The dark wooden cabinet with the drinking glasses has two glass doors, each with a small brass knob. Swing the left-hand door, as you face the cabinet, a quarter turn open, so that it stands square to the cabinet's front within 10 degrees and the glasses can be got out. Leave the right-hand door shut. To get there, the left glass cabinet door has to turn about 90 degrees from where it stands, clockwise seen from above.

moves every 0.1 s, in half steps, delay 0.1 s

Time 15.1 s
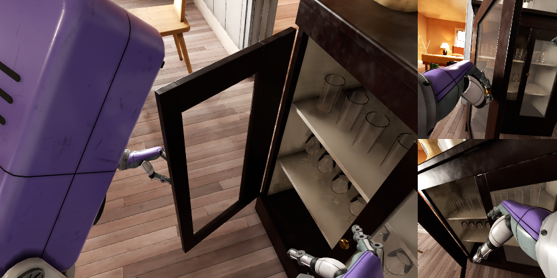C547 R547623302487564575596489526096t515488623i521606624m504606625r487607622e513647206 L468679379569558456428547449013t514467623i522439625m503439626r488442622e402594397

L456500598500524500500
L465500596500522500500t507473488
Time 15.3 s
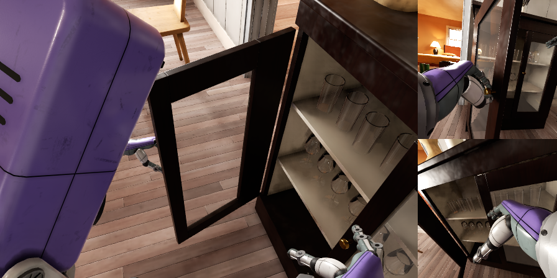C547 R547623302487564575596489526096t515488623i521606624m504606625r487607622e513647206 L462679389564557449423547456013t514467623i522439625m503439626r488442622e402595397

L473500583500518500500
L481500568500514500500
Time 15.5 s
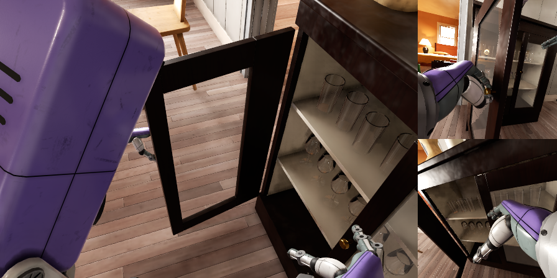C547 R547623302487564575596489526096t515488623i521606624m504606625r487607622e513647206 L458679398559557444420547463013t514467623i522439625m503439626r488442622e402598397

L490500553500510500500
L494500536502506500500
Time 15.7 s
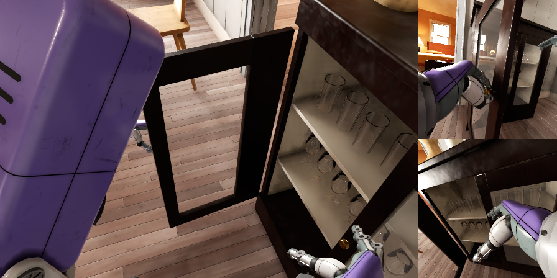C547 R547623302487564575596489526096t515488623i521606624m504606625r487607622e513647206 L456679404556557440418546467013t514467623i522439625m503438626r488442622e402601397

L499500522
hold
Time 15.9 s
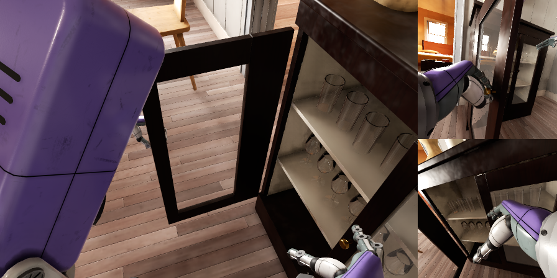C547 R547623302487564575596489526096t515488623i521606624m504606625r487607622e513647206 L455679406554558439417546470013t514467623i522439625m503438626r488442622e402602397

hold
hold
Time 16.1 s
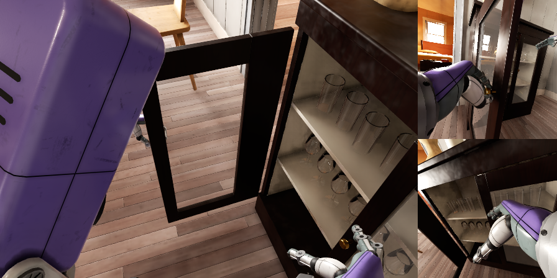C547 R547623302487564575596489526096t515488623i521606624m504606625r487607622e513647206 L455679407554558439417546470013t514467623i522439625m503438626r488442622e402602397

Lt504486496i499508497m501507497
Lt500499500i500501500m500501500
Lt500501500i500499500m500499500r500499500
L503500505t500501500i500498500m500498500r500498500
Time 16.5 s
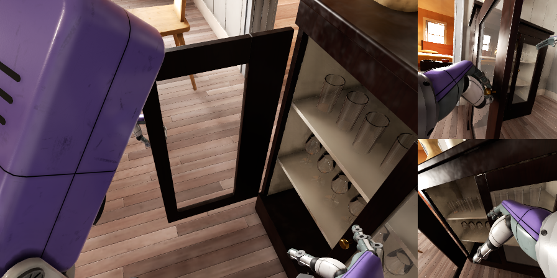C547 R547623302487564575596489526096t515488623i521606624m504606625r487607622e513647206 L455679407555558439417547470017t514469623i522438625m503438626r488442622e402602397

Lt500501500i500498500m500498500r500497500
Lt500501500i500497500m500497500r500496500
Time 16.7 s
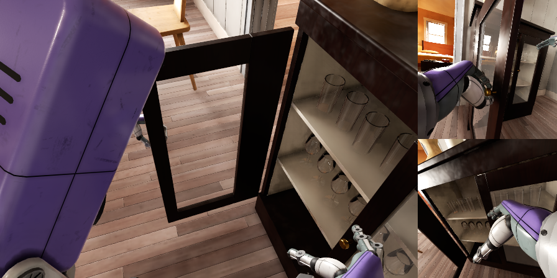C547 R547623302487564575596489526096t515488623i521606624m504606625r487607622e513647206 L456679407555558440417547469020t514471623i522437625m503436626r488440622e402602397

Lt501507500i500491500m500491499r500487500
Lt501513500i499488500m500488499
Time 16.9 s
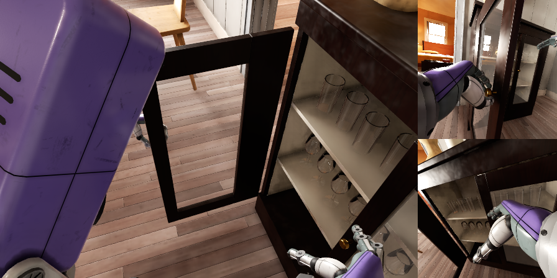C547 R547623302487564575596489526096t515488623i521606624m504606625r487607622e513647206 L456679407555558440417547469025t514473623i522433625m503433626r488435622e402602397

Lr500489500
Lt500506501r500493500
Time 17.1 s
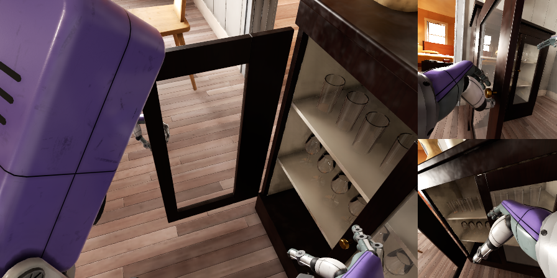C547 R547623302487564575596489526096t515488623i521606624m504606625r487607622e513647206 L456679408555558440417547469042t515482624i521425625m503425625r488427622e402602397

Lt500501501m501499500
hold
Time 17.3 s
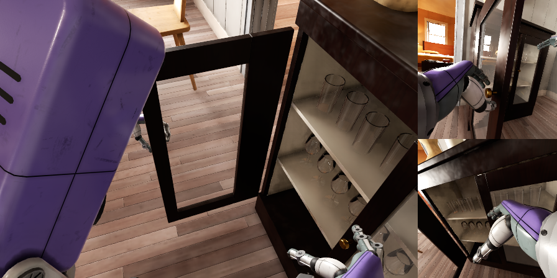C547 R547623302487564575596489526096t515488623i521606624m504606625r487607622e513647206 L456679408555558440417547469045t515484624i521424625m504424625r488424622e402602397

L498498502
L493492507
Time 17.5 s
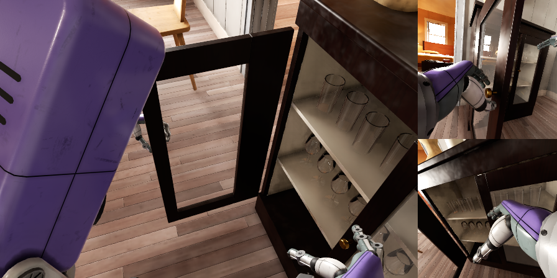C547 R547623302487564575596489526096t515488623i521606624m504606625r487607622e513647206 L456679408555558440417547469045t515483624i521424625m504424625r488423622e402602397

L481482515500496500500
L466472523500492500500
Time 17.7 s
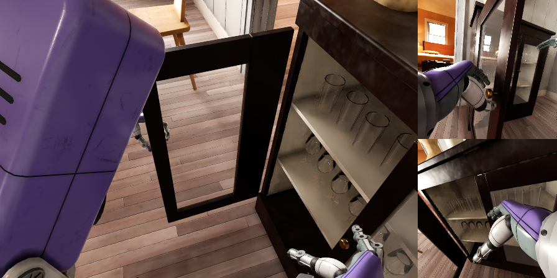C547 R547623302487564575596489526096t515488623i521606624m504606625r487607622e513647206 L454677409556558440418547468045t515483624i521424625m504424625r488423622e402601397

L454466525500484500500
L446466520500476500500
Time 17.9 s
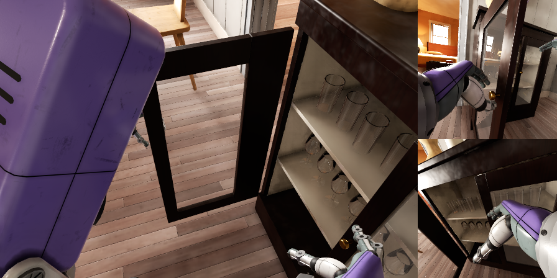C547 R547623302487564575596489526096t515488623i521606624m504606625r487607622e513647206 L449674412559558443419547464045t515483624i521424625m504424625r488423622e402597397

L446468512498470498500
L451474504498468498500e491464493
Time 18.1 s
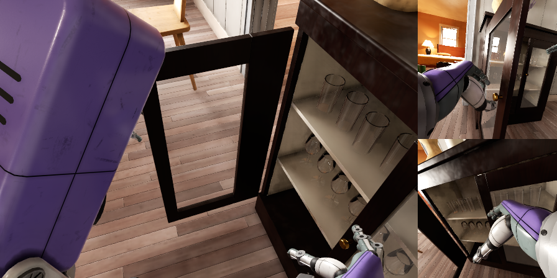C547 R547623302487564575596489526096t515488623i521606624m504606625r487607622e513647206 L444670414565557450424547455045t515483624i521424625m504424625r488423622e402593397

L458480499500468500500e493466493
L460482498500468500500
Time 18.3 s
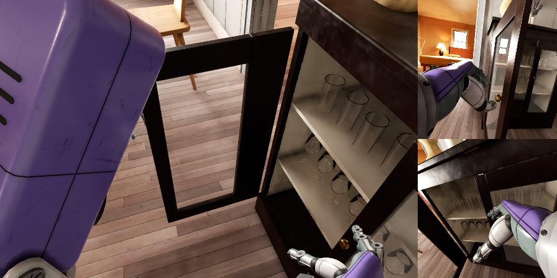C547 R547623302487564575596489526096t515488623i521606624m504606625r487607622e513647206 L439668414571557458430547446045t515483624i521424625m504424625r488423622e401589396

L468488495500476500500
L478492497500484500500
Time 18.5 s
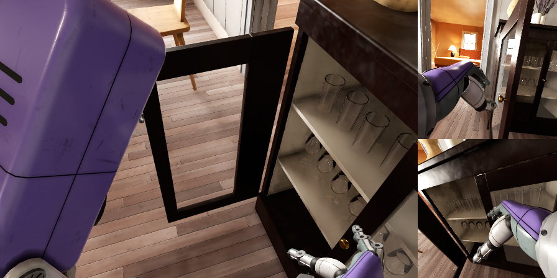C547 R547623302487564575596489526096t515488623i521606624m504606625r487607622e513647206 L437666414574557464435547441045t515483624i521424625m504424625r488423622e401588396

L488494498500490500500
hold
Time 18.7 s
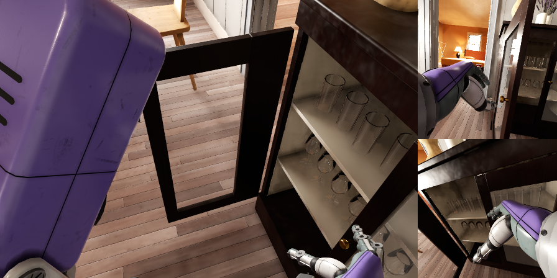C547 R547623302487564575596489526096t515488623i521606624m504606625r487607622e513647206 L434666414576558469438547437045t515483624i521424625m504424625r488423622e401586395

L500500498
hold
